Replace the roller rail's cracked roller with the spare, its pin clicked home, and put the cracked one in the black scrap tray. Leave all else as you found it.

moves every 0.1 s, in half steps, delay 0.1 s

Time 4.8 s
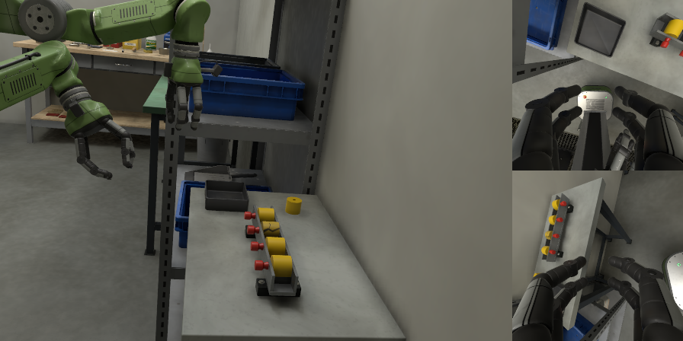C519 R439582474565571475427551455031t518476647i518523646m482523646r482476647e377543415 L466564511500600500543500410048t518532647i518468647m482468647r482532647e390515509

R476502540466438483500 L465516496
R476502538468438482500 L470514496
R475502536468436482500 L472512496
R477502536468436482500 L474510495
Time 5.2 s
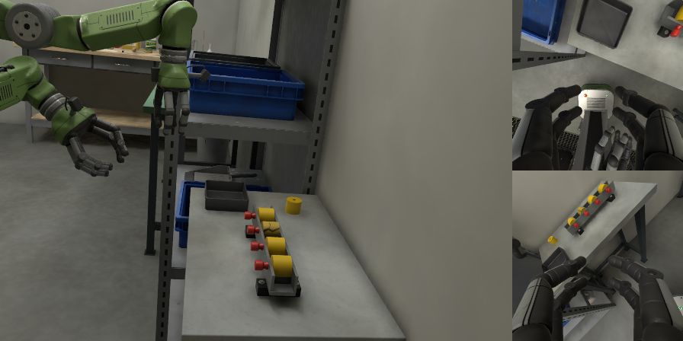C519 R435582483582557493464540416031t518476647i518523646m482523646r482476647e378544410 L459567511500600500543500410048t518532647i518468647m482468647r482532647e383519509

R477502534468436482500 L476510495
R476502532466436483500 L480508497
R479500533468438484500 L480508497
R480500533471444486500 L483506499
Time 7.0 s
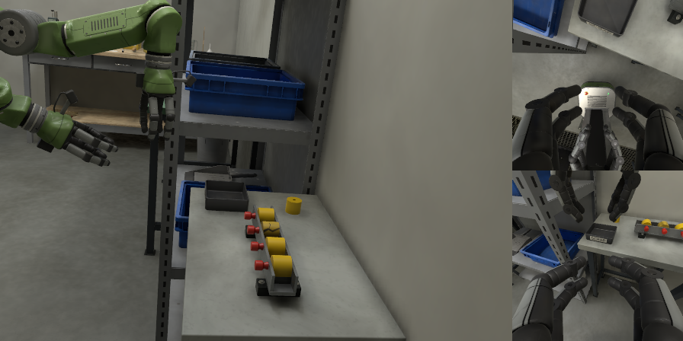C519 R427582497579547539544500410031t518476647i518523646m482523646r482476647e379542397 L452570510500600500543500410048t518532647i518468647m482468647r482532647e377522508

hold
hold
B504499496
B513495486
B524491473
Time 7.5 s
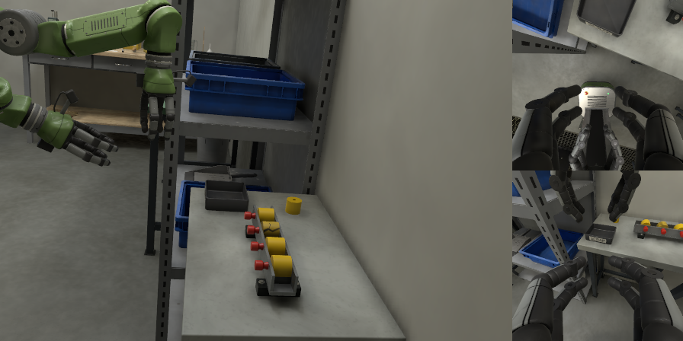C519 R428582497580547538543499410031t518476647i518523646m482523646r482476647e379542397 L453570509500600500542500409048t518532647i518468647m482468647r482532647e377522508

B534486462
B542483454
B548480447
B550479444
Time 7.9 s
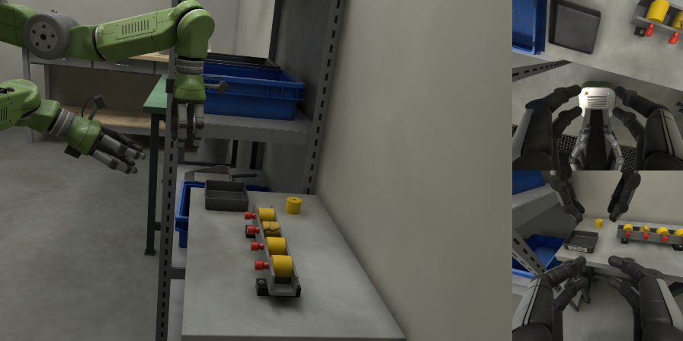C519 R449582487584547528532499405031t518476647i518523646m482523646r482476647e387542394 L476570496500600500531500405048t518532647i518468647m482468647r482532647e398522504

B550479444
B547480447
B541483454
B533486463
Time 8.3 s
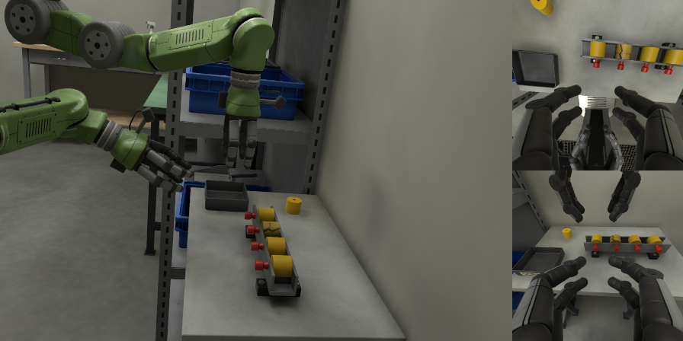C519 R477582468587547514516500401031t518476647i518523646m482523646r482476647e400542387 L505570472500600500515500401048t518532647i518468647m482468647r482532647e428522494

B523491474
B512496486
hold
hold
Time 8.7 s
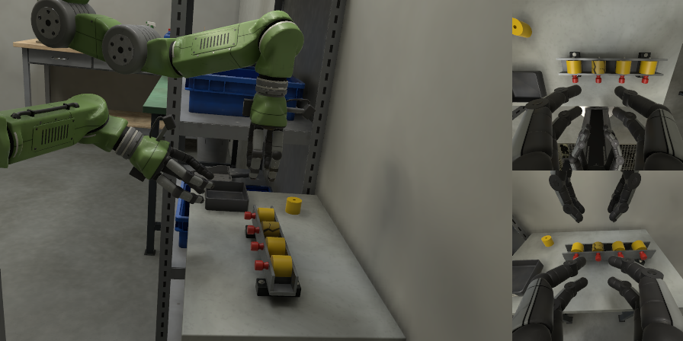C519 R487583459588547508509500400031t518476647i518524646m482523646r482476647e406542382 L515571461499600500509500400048t518532647i518468647m482468647r482532647e442522488

hold
hold
hold
hold
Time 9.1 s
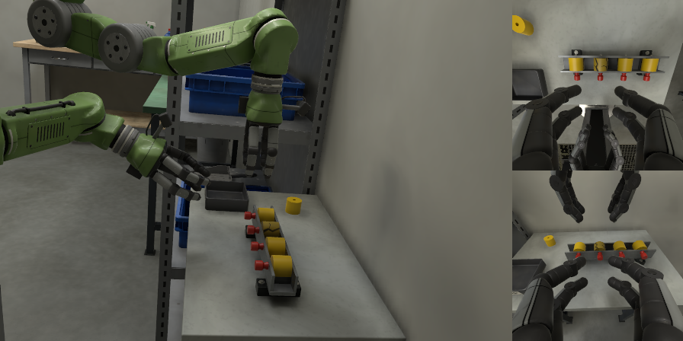C519 R485582460588547508509499400031t518476647i518523646m482523646r482476647e406542383 L513570463500600500509500400048t518532647i518468647m482468647r482532647e443522488

hold
hold
hold
R497500503 L497500503
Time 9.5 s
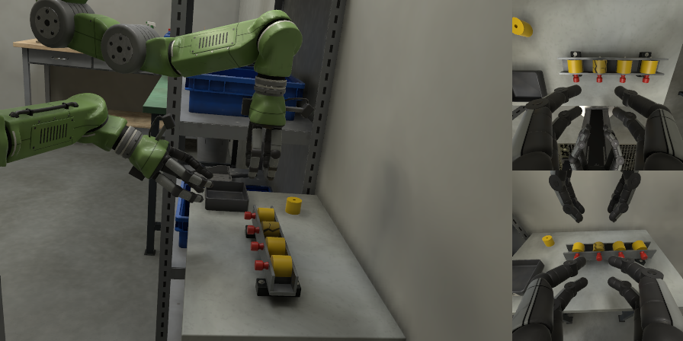C519 R486582460588547508509500400031t518476647i518523646m482523646r482476647e406542383 L514570462500600500509500400048t518532647i518468647m482468647r482532647e443522488

R511508501501500496500 L511514501499500502500
R525520501502500491500 L525532501500498506500
R542536502502498487500 L538554501499498511500
R551548502501498483500 L547570503498498513500
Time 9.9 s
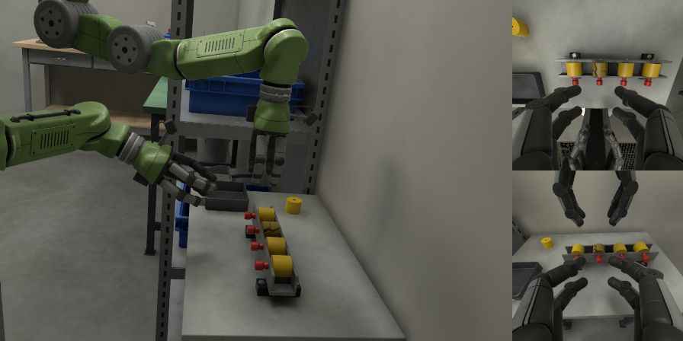C519 R491586460591541509510500400031t518476647i518524646m482523646r482476647e405544385 L519577462495600500509500400048t518532647i518468647m482468647r482532647e449522486

R553552503503498480500 L547574503497498511500
R551550504503498480500 L542570502498498509500
R547542505501498483500 L526564503499498504500
R545534504502498487500 L511556501498500501500
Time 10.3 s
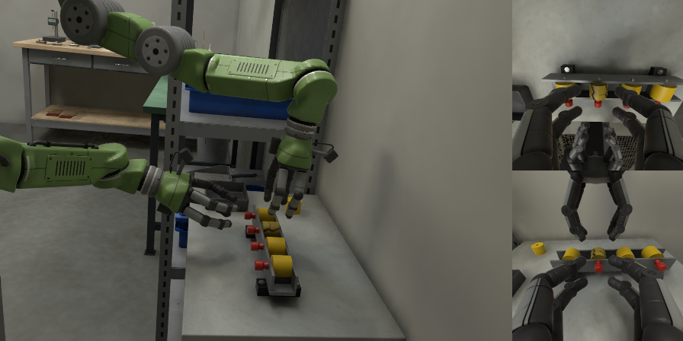C519 R503597460595529510510499401031t518476647i518523646m482523646r482476647e407549393 L528593462486599499511501401048t518532647i518468647m482468647r482532647e463521484

R538520503 L501546502
R533508505 L498538501
R526502505 L498532501
R520500503 L498526501
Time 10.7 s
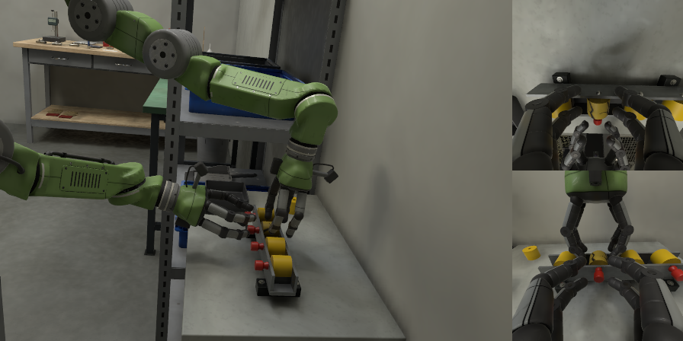C519 R511600461596526511511500401031t518476647i518523646m482523646r482476647e409551398 L528602463486599499510500401048t518532647i518468647m482468647r482532647e464522484

R511498501 L498514501
hold
R498498501
L498498501
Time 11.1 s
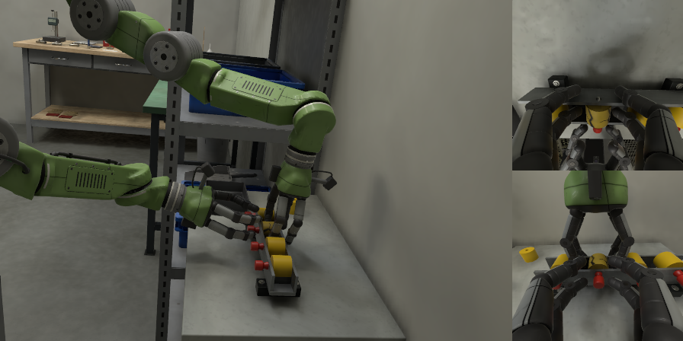C519 R513600461596526511511500401031t518476647i518523646m482523646r482476647e410551399 L528604463486599499510500401048t518532647i518468647m482468647r482532647e464523484

hold
hold
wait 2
R498502501 L498500501
R498504501 L498502501
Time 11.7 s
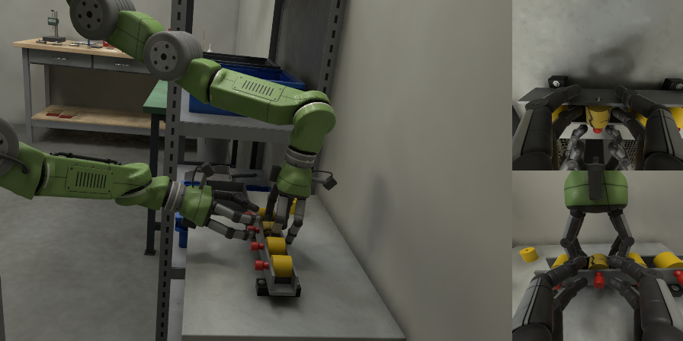C519 R513600461596526511511500401031t518476647i518523646m482523646r482476647e410551399 L528604463486599499510500401048t518532647i518468647m482468647r482532647e465523484

hold
hold
hold
R501498498t500505500i500496500m500496500r500505500 L498502499500498500500t500495500i500505500m500505500r500495500
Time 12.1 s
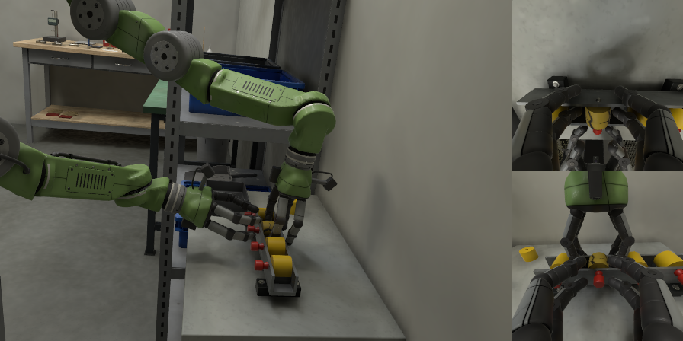C519 R513600461596526511511500401031t518476647i518523646m482523646r482476647e410551399 L528604463486599498510500401048t518532647i518468647m482468647r482532647e465523484

R505500496 L497502497
R503500497t500505500i500495500m500496500r500505500 Lt500495500i500505500m500505500r500495500
Rt500505500i500495500m500496500r500505500 Lt500496499i500506499m500506499r500494499
Rt500505500i500496500m500496500r500505500 Lt500486496i500520494m500520494r500480494
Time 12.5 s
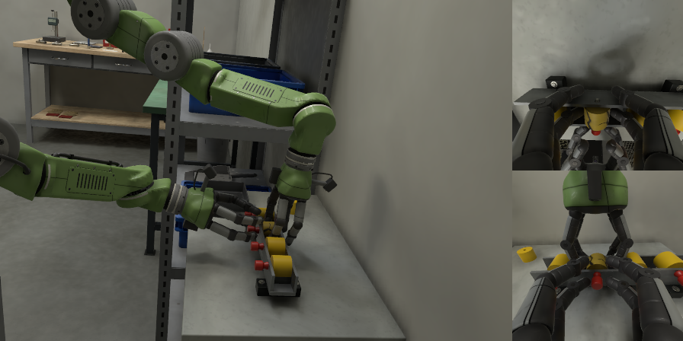C519 R514601461596526511511500401022t518482647i518519646m482520646r482481647e410551400 L528605462486599498511500401038t518527647i518473647m482472647r482527647e465523484

Rt500505500i500495500m500496500r500505500 Lt500478492i500531487m500532487r500469487
Rt500505500i500495500m500495500r500501500 Lt500502501i500497501m500501500r500499500
Rt500505500i500495500m500496500 L498498501
Rt500505500i500495500m500495500 Lr500500501
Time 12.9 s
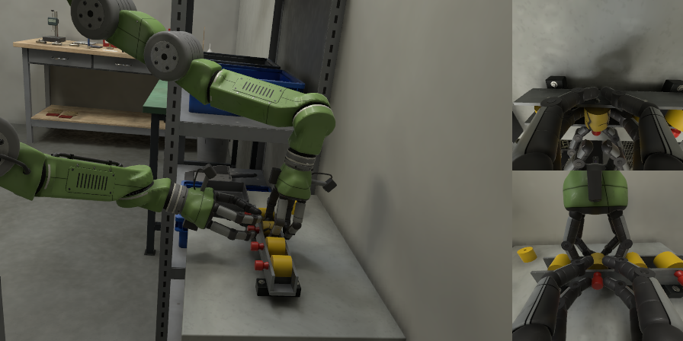C519 R514601461596526511511500401008t518489647i518513646m482515647r482483647e410551399 L528605462486599498511500401020t518520645i518484644m482474647r482526647e465523484

Rt500505500i500495500m500501500
Rt500505500i500495500m500501500 Lm500502500
Rt500504500i500495500 Lm500503500
Ri500495500
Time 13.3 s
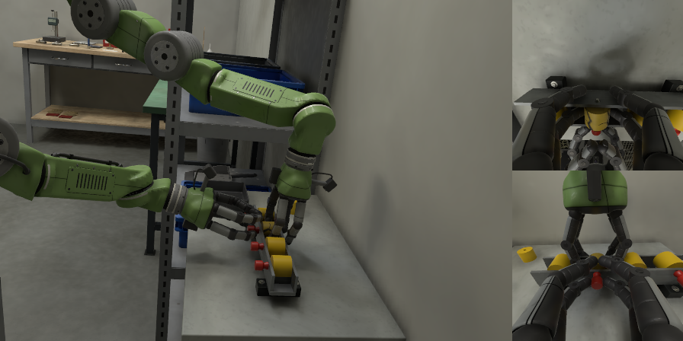C519 R514601461596526511511500401000t518494647i518508647m482515647r482483647e410551399 L528605462486599498511500401033t518525647i518476646m482473647r482527647e465523484

Rt500508496i500488495m500487495r500514495 Lr500497499
Rt500519488i500473483m500470485r500531485 Lm500504499
Rt500530479i500460468m500458471r500543471
Rt500531477i500458465m500455467r500546467 Lr500497499
Rm500456467r500545467
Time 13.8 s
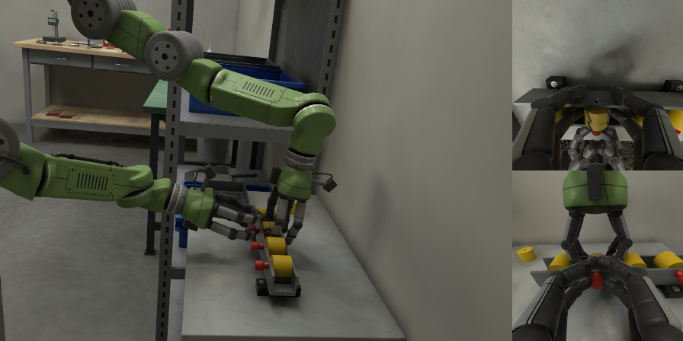C519 R514601461596526511511500401000t518497645i518506646m482512646r482486646e410551400 L528605462486599498511500401033t518525647i518476646m482474647r482526647e465523484

Lm500504499r500496499
hold
R494498500 Lm500505499
R492498500
R487498500
R483498499 Lr500495499
R476498497 Lm500506499
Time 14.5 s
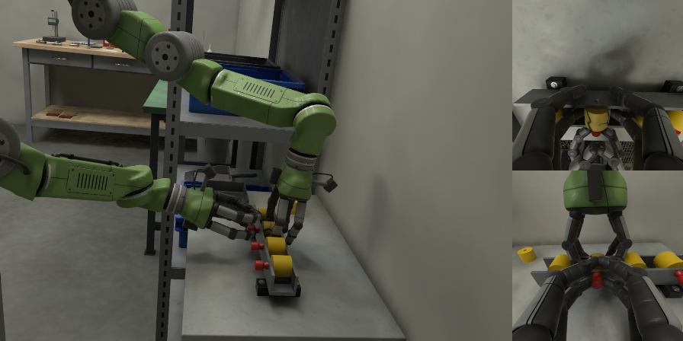C519 R514601461596526511511500401000t518497645i518506646m482512646r482486646e410551399 L529605462486599498511500401033t518525647i518476646m482474647r482526647e465523484

R472498496
R467500495
R463500496
R461500495
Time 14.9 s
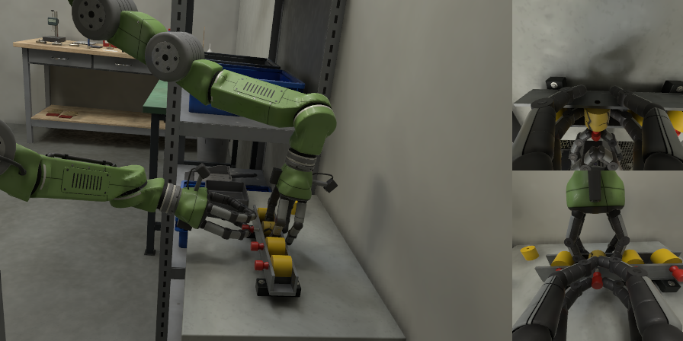C519 R509600460596525511511500401000t518497645i518506646m482512646r482486646e408551397 L529605462486599498511500401033t518525647i518476646m482474647r482526647e465523484

R461500495 Lm500507498r500495499
R463498496
R474498497
R489500499 Lr500494499
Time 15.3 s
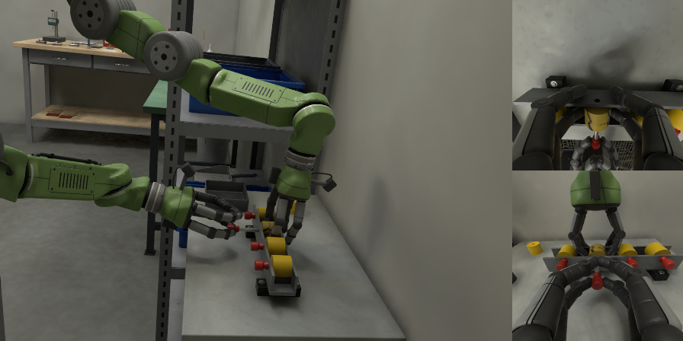C519 R502600459596526511511500401000t518497645i518506646m482512646r482486646e407550393 L528605462487599498511500401033t518525647i518476646m482475647r482526647e465523484

R498500501
hold
Lr500493499
hold
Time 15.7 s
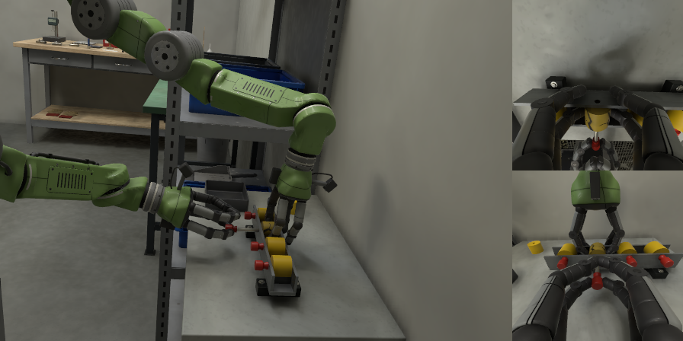C519 R503601459596526511511500401000t518497645i518506646m482512646r482486646e407550393 L529605462486599498511500401033t518525647i518476646m482475647r482526647e465523484

hold
hold
Lr500492498
hold
L498494501m500507499
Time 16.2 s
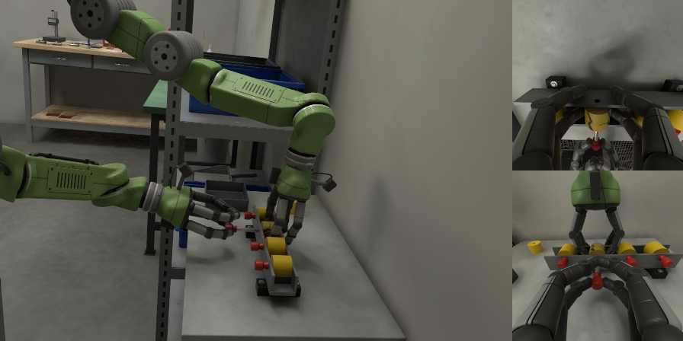C519 R502601459596526511511500401000t518497645i518506646m482512646r482486646e407550393 L528605462486599498511500401033t518525647i518476646m482475647r482526647e465523484

L496484501
L496470501
L498456501
L497446503
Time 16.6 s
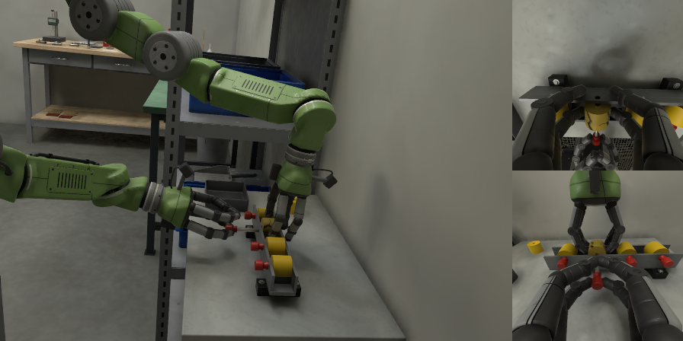C519 R503601459596526511511500401000t518497645i518506646m482512646r482486646e407550393 L528601462487599498511500401033t518525647i518476646m482474647r482526647e464522484

L492436509m500508498r500492497
L485440525
L471464557
L458492583r500492498
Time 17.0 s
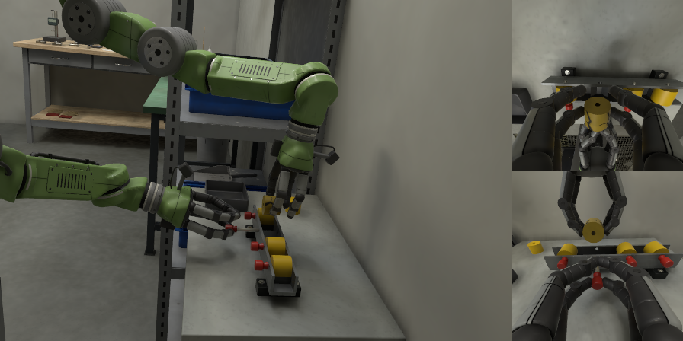C519 R502601459596526511511500401000t518497645i518506646m482512646r482486646e407550393 L526588466487599498511500401033t518525647i518476646m482474647r482525646e458522488

L452506593
L452510593m500508497
L454510591
L454512591r500491498
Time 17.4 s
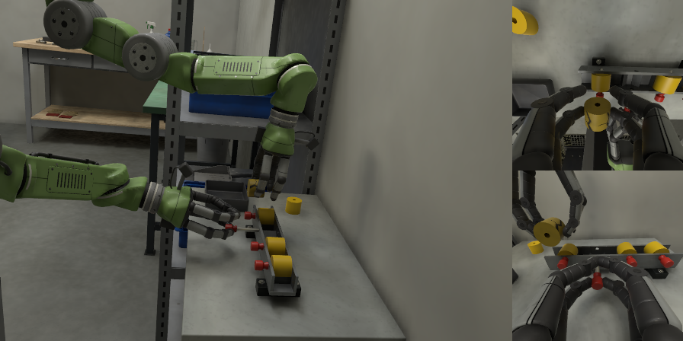C519 R502601459596526511511500401000t518497645i518506646m482512646r482486646e407550393 L517589486487599498511499401033t518525647i518476646m482474647r482525646e447527497

L454512593
L454510593
L454510591
L453512589m500509498
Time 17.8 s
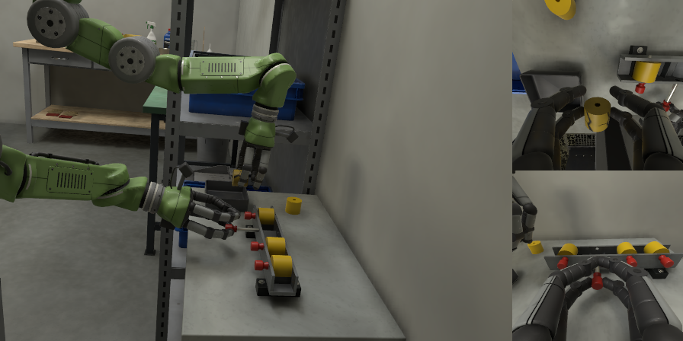C519 R502601459596526511511500401000t518497645i518506646m482512646r482486646e407550393 L508592505487599498511499401033t518525647i518476646m482474646r482525646e438529504

L456510584r500491499
L461508574
L471506557
L481504535
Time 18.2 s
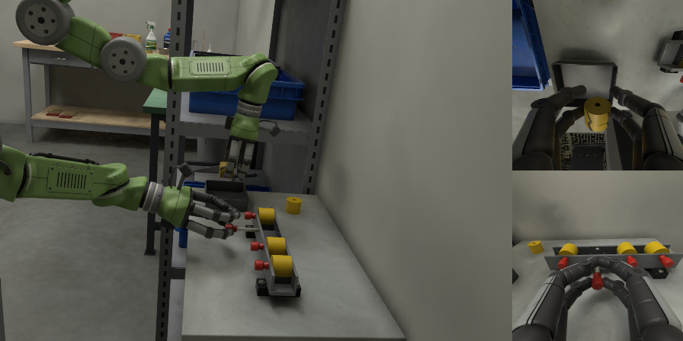C519 R502601459596526511511500401000t518497645i518506646m482512646r482486646e407550393 L500594521487599498511499401033t518525647i518476646m482474646r482525647e433530507

L492500515
L497500503
hold
Lr500491497
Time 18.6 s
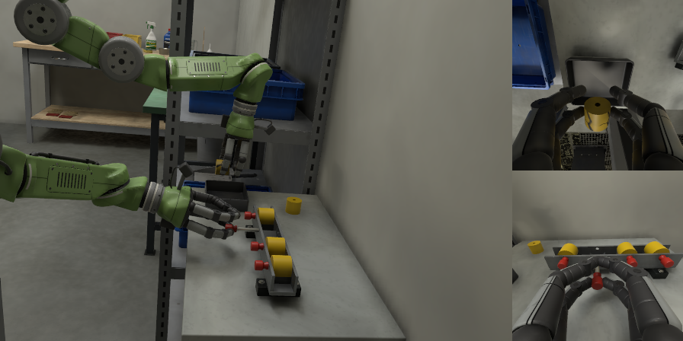C519 R502601459596526511511500401000t518497645i518506646m482512646r482486646e407551393 L498594526486599498511500401033t518525647i518476646m482474646r482525647e432530508

Lm500510499
hold
L497498497
hold
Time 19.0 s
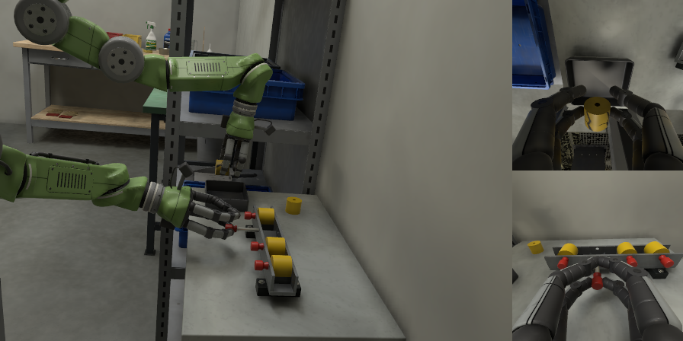C519 R502601459596526511511500401000t518497645i518506646m482512646r482486646e407550393 L498594526486599498511500401033t518525647i518476646m482474647r482525647e432530508

hold
Lm500510497
hold
hold
L498512501m500510497
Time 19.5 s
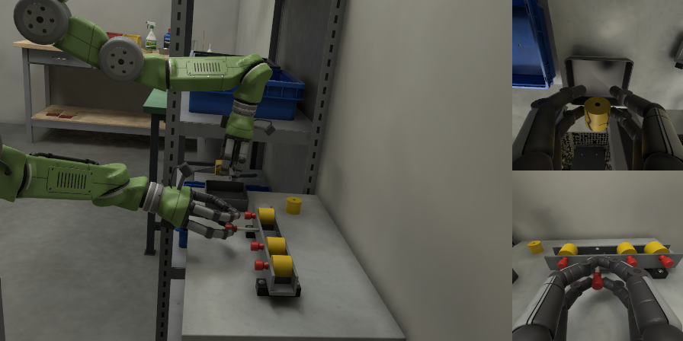C519 R502601459596526511511500401000t518497645i518506646m482512646r482486646e407550393 L498594525486599498511500401033t518525647i518476646m482475647r482525647e432530508

L498528501500498500500
L500542500r500490497
L499552498
L499552498
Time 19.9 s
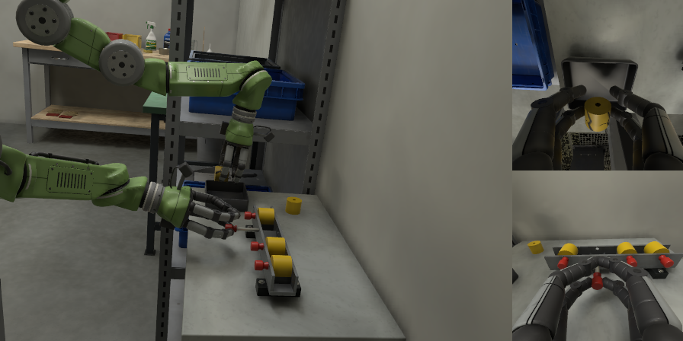C519 R502601459596526511511500401000t518497645i518506646m482512646r482486646e407550393 L499602526486599498512500401033t518525647i518476646m482475647r482526647e433534508

L499546498
L498534499
L498522501m500510496
L498510501
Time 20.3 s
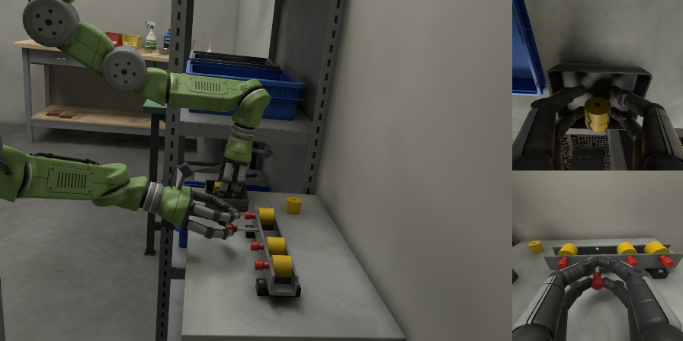C519 R502601459596526511511500401000t518497645i518506646m482512646r482486646e407550393 L499611526486599498512500401033t518525647i518476646m482475647r482526646e433536509

L498502499
L498498499m500509497r500489497
hold
Lt500502500i500497500m500507498r500491498
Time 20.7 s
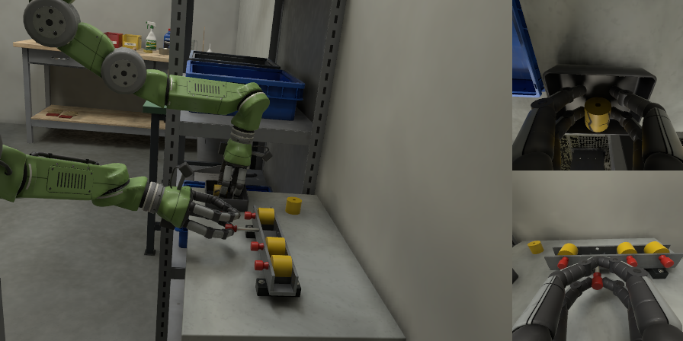C519 R502601459596526511511500401000t518497645i518506646m482512646r482486646e407550393 L499612526486599498512500401033t518525647i518476646m482475646r482525646e433537509

Lt500508500i500492500m500501498r500498498
Lt500508500i500491500m500499499r500500498
Lt500506500m500498499r500502499
Li500497500m500497500r500503500
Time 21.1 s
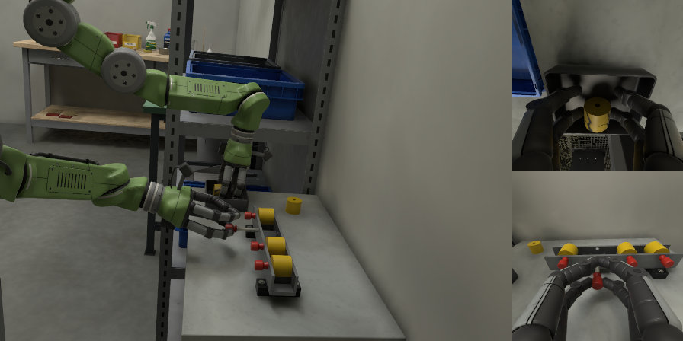C519 R502601459596526511511500401000t518497645i518506646m482512646r482486646e407550393 L499612526486599498512500401049t518532647i518468646m482473645r482526645e433537509

Lm500497500r500504500
Lm500496501r500505501
Lm500496501r500505501
hold
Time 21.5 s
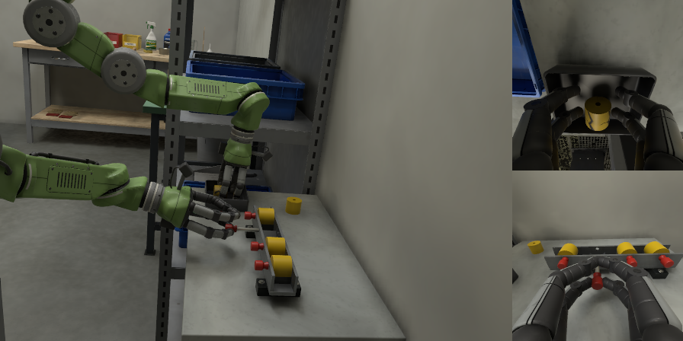C519 R502601459596526511511500401000t518497645i518506646m482512646r482486646e407550393 L499612526486599498512500401050t518533647i518467646m482469646r482531646e433537509

Lm500498501
hold
hold
L498484499
L498468499
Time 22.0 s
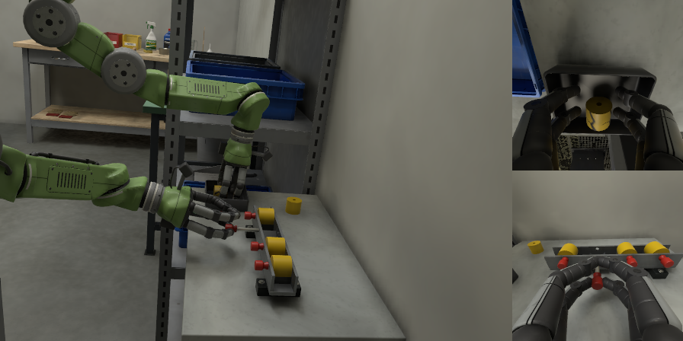C519 R502601459596526511511500401000t518497645i518506646m482512646r482486646e407550393 L499612526486599498512500401050t518533647i518467646m482467647r482533646e433537509

L502454499
L506448498501498496500
L521458494505494488500
L539474491508490479500
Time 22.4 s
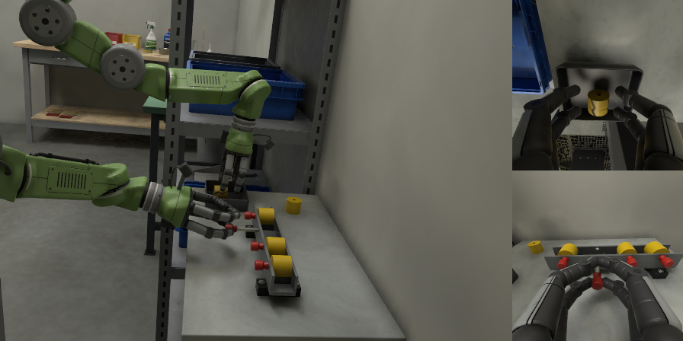C519 R502601459596526511511500401000t518497645i518506646m482512646r482486646e407550393 L500602525489599499513500401050t518533647i518467646m482467647r482533646e432534508

L549484488509488472500
L550490487510486470500
L551492489509486468500
L550494487509486468500
